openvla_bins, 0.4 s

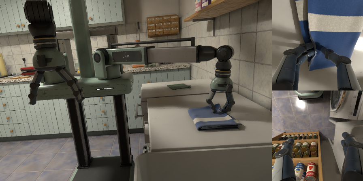R -242 24 564, 9 97 24, 100 -8 -6, 126, tips 0 -75 146, 12 74 147, -12 74 147. L 362 85 812, 1 97 25, -100 -1 9, 18, tips 0 18 146, 12 -19 147, -12 -16 147. Camera 1194, -9 -97 -24

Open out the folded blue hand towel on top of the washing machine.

128 128 128 128 128 128 255 128 128 128 128 128 128 128 128 128 118 106 123 128 128 128 6 128 123 128 128 133 128 128 134 128
